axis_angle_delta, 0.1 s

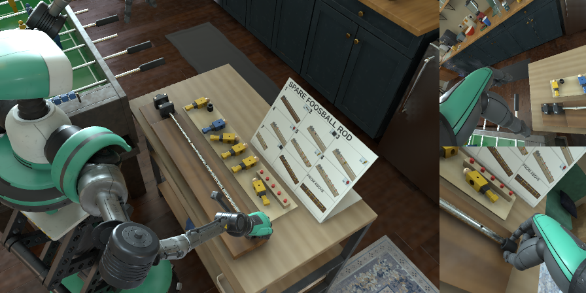R 286 -554 830, 0 0 -100, 92 -38 0, 10, tips 15 29 124, 15 64 126, 7 44 70, -10 40 62, -21 40 55. L 509 64 1270, 0 0 -100, -100 0 0, 96, tips 15 12 123, 21 -106 124, 4 -106 125, -13 -107 122, -28 -104 102. Base. Camera -204 -790 1890, 51 39 -77, 60 -80 0

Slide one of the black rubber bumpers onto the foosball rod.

right rotation: 0.94 -0.31 -0.10 0.1; gripper: 0.0; thumb: 0.1 1.4 -0.4; index: 0.2 -1.4 -0.5; middle: 0.0 0.0 -0.2; ring: 0.0 0.0 -0.3; little: 0.0 0.0 -0.2
left position: 0.0 0.0 0.0; rotation: -0.17 -0.98 0.05 0.1
